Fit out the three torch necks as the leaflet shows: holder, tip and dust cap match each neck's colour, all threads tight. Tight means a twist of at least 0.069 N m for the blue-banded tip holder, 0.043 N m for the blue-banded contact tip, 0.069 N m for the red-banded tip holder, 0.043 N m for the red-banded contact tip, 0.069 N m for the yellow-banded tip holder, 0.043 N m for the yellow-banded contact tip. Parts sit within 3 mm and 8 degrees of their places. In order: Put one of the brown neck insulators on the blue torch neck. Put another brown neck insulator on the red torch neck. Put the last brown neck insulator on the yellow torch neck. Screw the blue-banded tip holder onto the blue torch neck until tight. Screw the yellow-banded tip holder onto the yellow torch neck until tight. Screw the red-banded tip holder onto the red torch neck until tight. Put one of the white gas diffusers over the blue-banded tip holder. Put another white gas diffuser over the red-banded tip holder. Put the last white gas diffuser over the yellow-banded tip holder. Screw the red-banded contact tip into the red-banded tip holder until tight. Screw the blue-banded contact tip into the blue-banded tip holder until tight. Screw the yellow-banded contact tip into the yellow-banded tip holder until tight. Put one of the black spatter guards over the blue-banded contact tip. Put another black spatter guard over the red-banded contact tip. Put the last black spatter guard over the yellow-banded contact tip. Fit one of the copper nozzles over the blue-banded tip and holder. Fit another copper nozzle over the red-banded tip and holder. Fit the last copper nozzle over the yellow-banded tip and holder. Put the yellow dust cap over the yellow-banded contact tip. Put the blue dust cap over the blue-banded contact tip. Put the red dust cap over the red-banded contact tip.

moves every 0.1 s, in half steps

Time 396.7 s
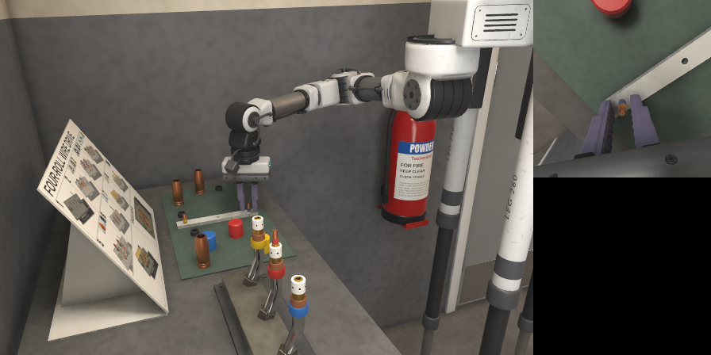C522 R483620491502600501401502510020e552557548

R500502500
R500500500498500501492
hold
hold
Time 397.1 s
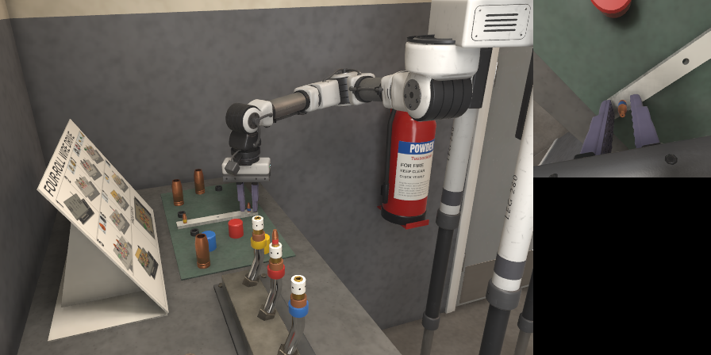C522 R483620491502600500401502510020e552558549

hold
R500500500501500502495
hold
R500500500502500499497
